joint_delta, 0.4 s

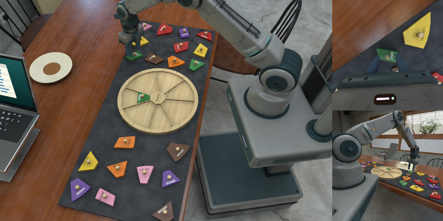R joints 33 53 -11 78 12 50 1, 531 -398 779, 0 0 -100, -75 -66 0, 46. Torso joints 449. Base. Camera 499 556 1661, -7 -56 -82, -99 13 -1

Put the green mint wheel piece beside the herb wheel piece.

R501514503501502486499460 B500500500
